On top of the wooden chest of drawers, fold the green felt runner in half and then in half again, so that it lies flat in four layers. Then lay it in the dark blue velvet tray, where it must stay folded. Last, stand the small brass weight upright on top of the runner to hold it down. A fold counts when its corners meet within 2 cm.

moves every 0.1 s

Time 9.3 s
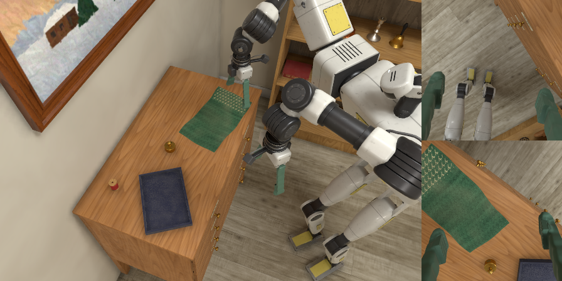C554 R526743485500600500542500409124e570648542 L544730387500600500458500591124e604650345

hold
R500497500 L500497500
R500491500e503490500 L500490500e502491502
R500484500500500501500e504481499 L501479500499500501500e506481503
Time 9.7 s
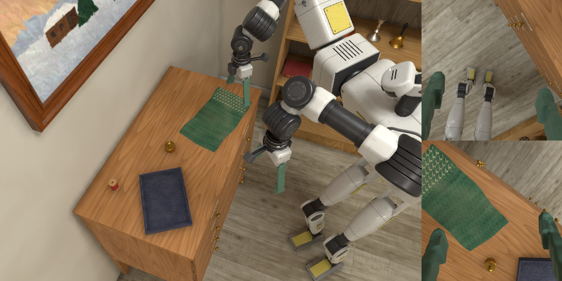C554 R526740485500600500542500409124e571647542 L544726387500600500458500591124e604649345

R500477500e506474499 L503466501499500503500e511470505
R502473500e507472498 L506455502498500505500e517464507
R501473500499500501500e507473498 L506451503498500505500e519463509
R500477501e505475499 L506456503498500505500e517465508
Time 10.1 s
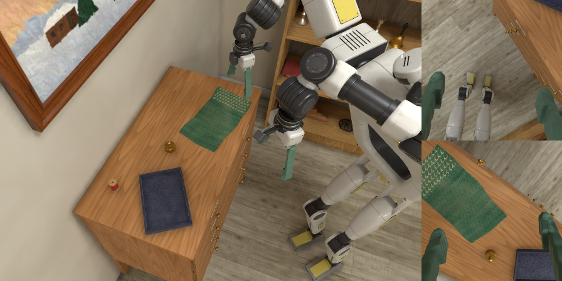C554 R526729485498600499542500409124e574635541 L546707388493600497458500591124e611634349

R500478501e504474498 L506456503498500505500e519464509
R500479500e504474497 L507455503498500505500e521463510
R500480500e504475497 L508455504497500506500e522464510
R501480500e504475497 L511453505497500506500e524464511
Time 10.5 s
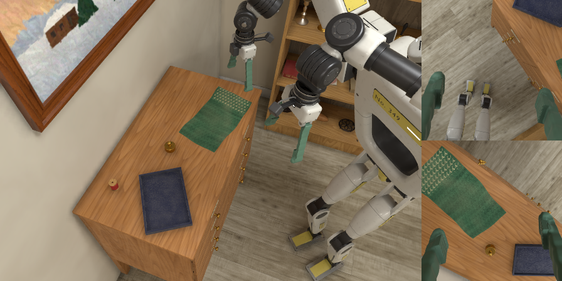C554 R526719485498600499542500409124e576624540 L550687389484598493459500591124e620618353

R501478500e505474496 L514447506497500507500e529461513
R500480500e505475495 L515447507497500507500e532462513
R500484500e504477494 L516450507497500507500e532464514
R499489500500500499500e502480492 L515460506497500506500e530469513
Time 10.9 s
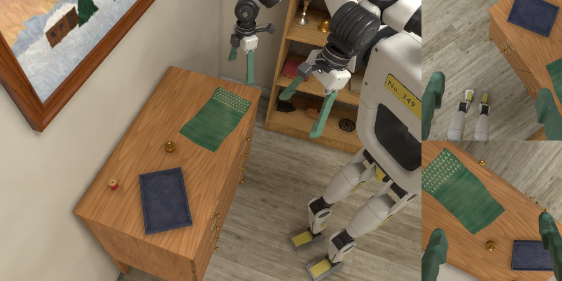C554 R526711485498600499542500409124e578612537 L557663393473596488459500591124e634601359

R498496500501500499500e499487492 L510475504498500504500e521479509
R499503499501500499500
R498503499
R498500500
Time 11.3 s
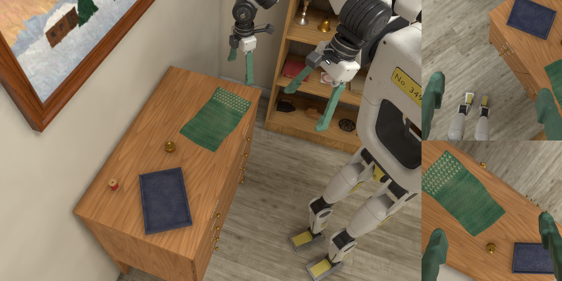C554 R525712485500600500542500409124e576609534 L558661393472595487458500591124e638596361

hold
hold
hold
R500499501
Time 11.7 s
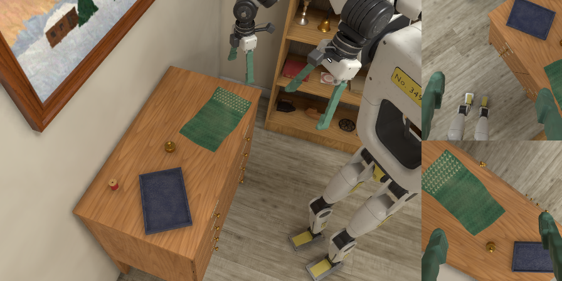C554 R526711485500600500542500409124e577609535 L559660393471595487458500591124e639596361

R497499502
R496499504499499500500 L498500500
R497498506498499501500
R497498509498499501500
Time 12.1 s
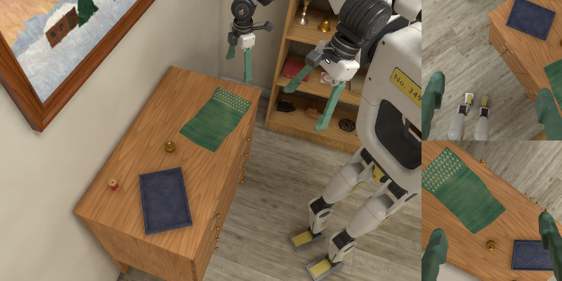C554 R524711487499600498543499410124e578610537 L558660393472595487459500591124e639596361

R497497511498499501500
R495498513498499501500
R494499514498498502500
R493499516497497502500
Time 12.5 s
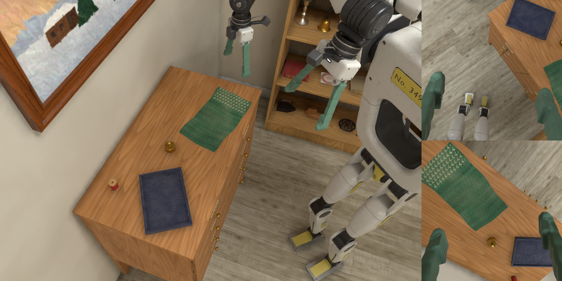C554 R522710493497600495545496411124e580612542 L558660393472595487459500591124e639596361

R494499518497497502500e510504514
R494500520497497502500
R495500521496497502500
R494501522496496502500
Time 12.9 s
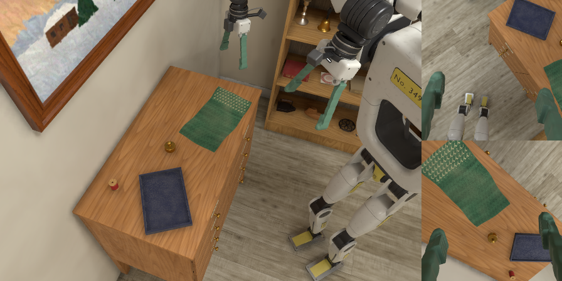C554 R519710502495599488550492414124e584615550 L558660393471595487459500591124e639596361

R494504523496496503500
R494506523496496503500
R496508524495494503500
R496510524495494503500
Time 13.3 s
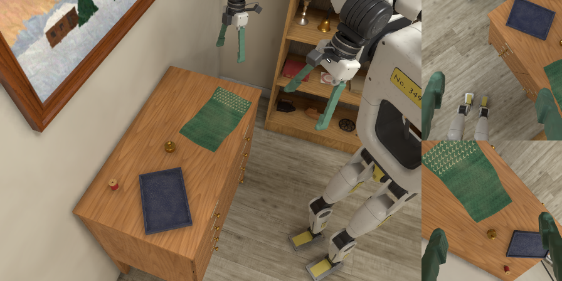C554 R517714513492598480557488419124e589622560 L558660393472595487459500591124e639596361

R497512523495494503500
R498515521495493503500
R498518519495492504500
R498521517495491504500
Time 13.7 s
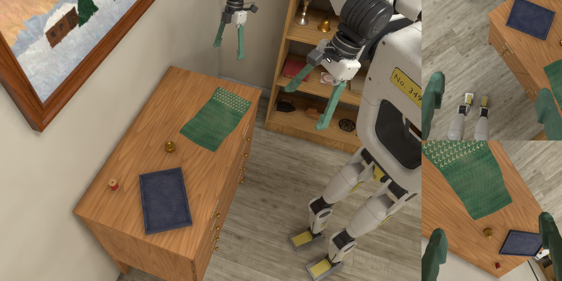C554 R516721521490595471567484427124e593632568 L558660393471595487459500591124e639596361

R499523515495490504500
R500526512495489504500e503530515
R500528508495489505500e502534515
R499531504494488505500e501534513
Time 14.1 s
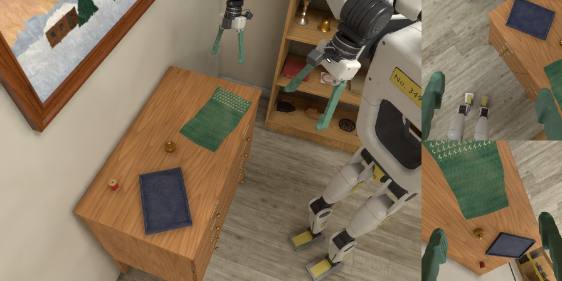C554 R515733526490591461579483441124e594645575 L558660393471595487459500591124e639596361

R500532500494487505500e499534510
R501535496495486505500e496535507
R499535491495485506500e493536504
R499535485495484507500e493535503
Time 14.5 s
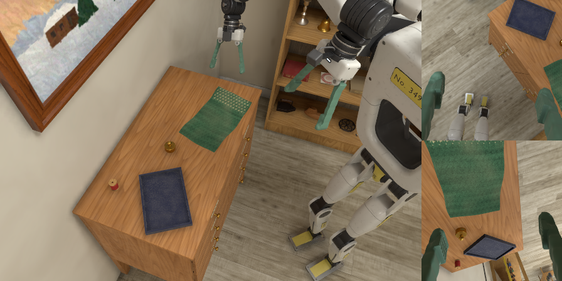C554 R515748523493587451592486462124e592661578 L558660393471595487459500591124e639596361

R499535481495483507500e489533499
R500534477496482508500e487532497
R500535474496481508500e484532493
R497530470496480509500e483531490
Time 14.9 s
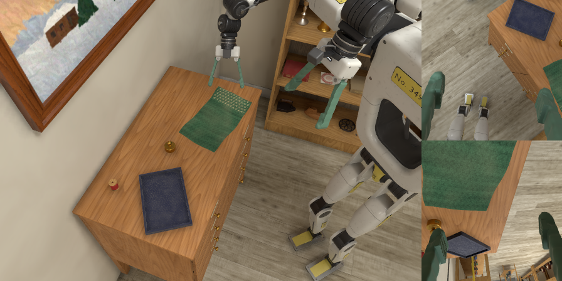C554 R516763513499582443599495491124e587675577 L558660393471595487459500591124e639596362

R500534467496479508500e478529486
R496526464496479510500
R499529460497476511500
R501527459497476511500e476521480
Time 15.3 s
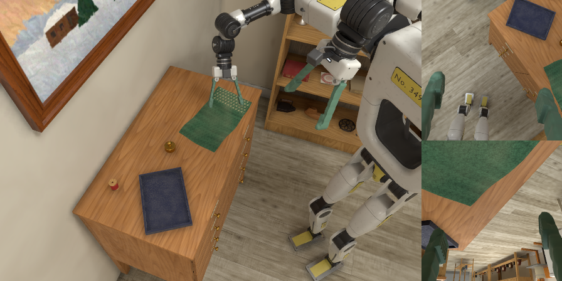C554 R515776497507579439596510525124e577688569 L558660393471595487459500591124e639596361

R498521461497477512500e477513480
R497519461498477513500e475513477
R497516462499476513500e475510475
R498515464499476513500e475505474
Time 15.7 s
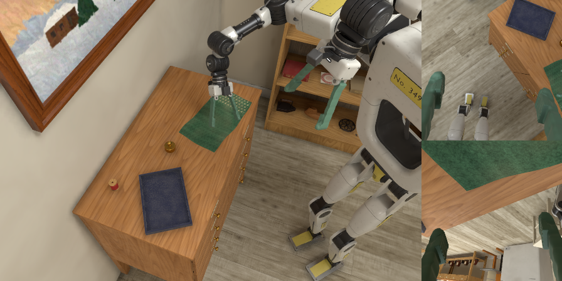C554 R514784480515579440577529557124e566694559 L558660393472595487458500591124e639596361

R497512466500476513500e475503472
R495508467500475513500e476500471
R494508470501475513500e476498470
R492505473501476514500e478494471
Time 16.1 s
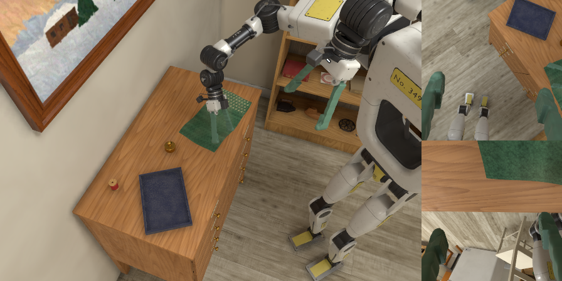C554 R512788466520582447543541580124e555694546 L558660393472595487458500591124e639596361

R491502475502476514500e480490471
R490501479502476514500e481488471
R489501483503476514500e482487471
R485497486504477514500e484485472
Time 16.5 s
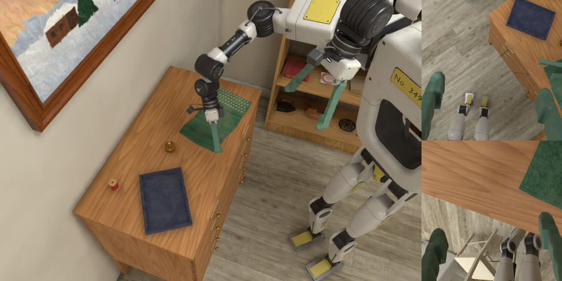C554 R507788457520588457502543590124e547689533 L558660393471595487458500591124e639596361

R484497491505477513500e486484473
R484497497505478512500e488484475
R483495501505480511500e491484478
R482494504506482510500e493484480
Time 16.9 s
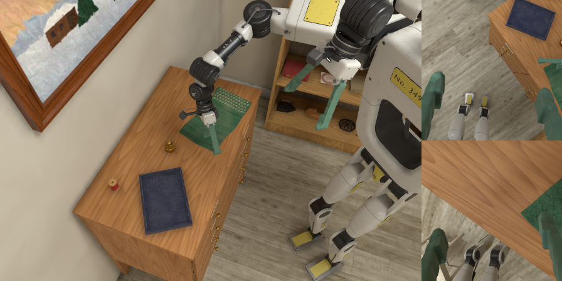C554 R500786456515594469465534587124e542682522 L558660393471595487459500591124e639596361

R484496508506483509500e494486482
R483496511506484509500e495487486
R482494512506485508500
R485495514507487506500
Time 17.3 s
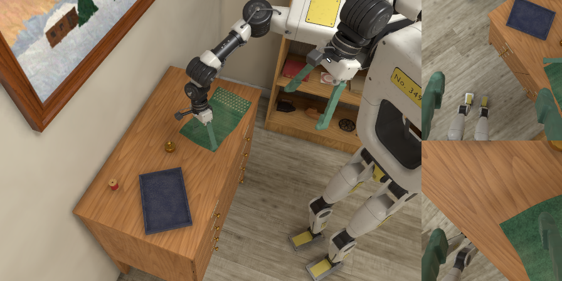C554 R493784460510598481442521578124e540676515 L558660393472595487458500591124e639596361

R486494514507488506500
R486494514506489505500
R487494514505490504500
R488494514505491504500
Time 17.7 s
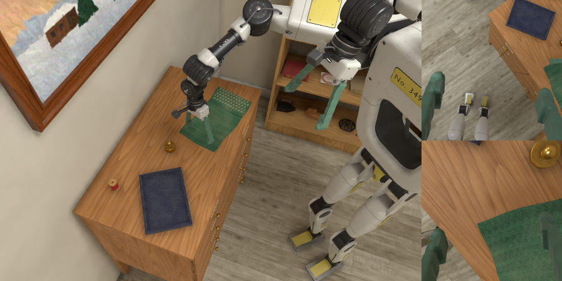C554 R486781467505599490428510569124e539673511 L558660393472595487458500591124e639596361

R490495512505491503500
R491495510505492503500
R491494510504494502500
R493495509503495502500
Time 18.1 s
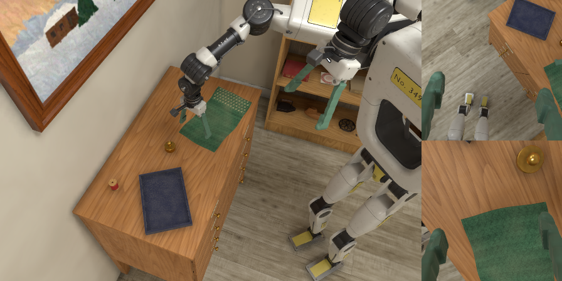C554 R482779471502600497421503561124e538670508 L558660393472595487459500591124e639596361

R494496507503496502500
R496497505502497501500
R497498503502498501500
R498499503
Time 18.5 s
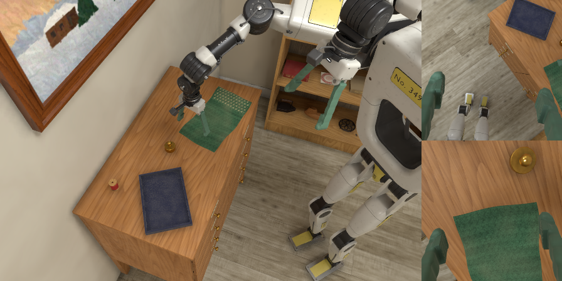C554 R481778473500600500418500557124e538669507 L558660393472595487459500591124e639596361

R499499501500499500500
hold
hold
R501512502501500500484
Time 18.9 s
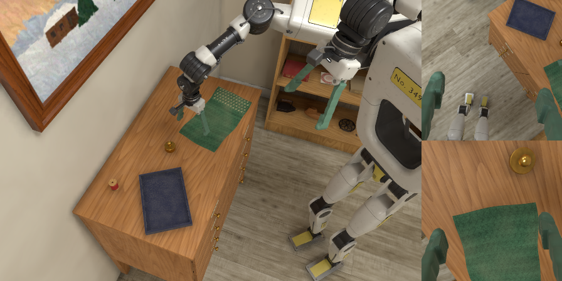C554 R480778473500600500418500557124e538669507 L558660393471595487459500591124e639596361

R503525504501500500464
R504532505
R502533506500500500460
R503534507500500500460
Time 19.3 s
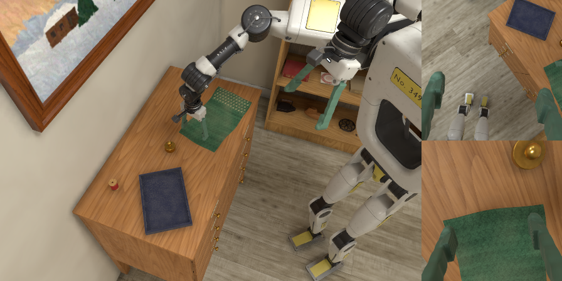C554 R482792476501600501418500557091e538676506 L558660393471595487459500591124e639596361

R504534506500500501460e501526504
R503529504500500501472
R502525504
R500517501
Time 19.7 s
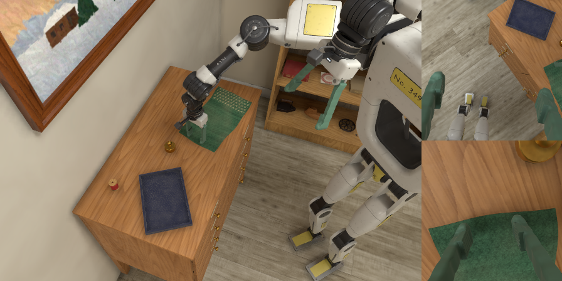C554 R483804478500600501418500557056e538686506 L558660393471595487459500591124e639596361

R501514501
R500512500
R500511500
R500507500
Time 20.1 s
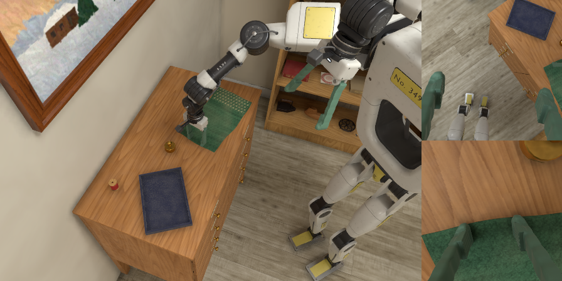C554 R483809478500600501418500557056e538690504 L558660393471595487459500591124e639596361

hold
hold
hold
R500503501500500500490
R501503501500500500490
